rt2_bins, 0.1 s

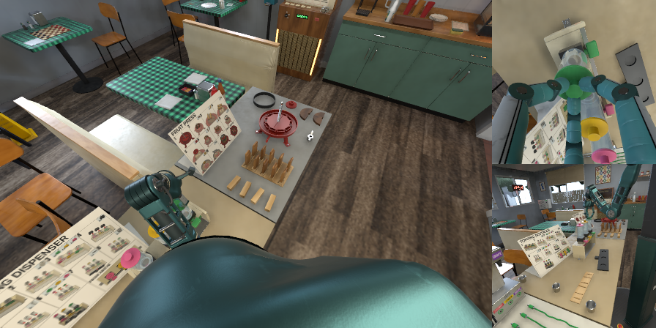R 447 77 298, 2 -1 -100, -96 29 -3, 16, tips 0 -16 152, 14 8 152, -15 8 152. Base. Head -25 55. Camera 95 -30 923, 52 -24 -82, -42 -91 0

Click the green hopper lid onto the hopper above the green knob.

0 128 128 127 128 128 128 253 128 128 128 128 128 128 128 128 128 128 128 128 128 128
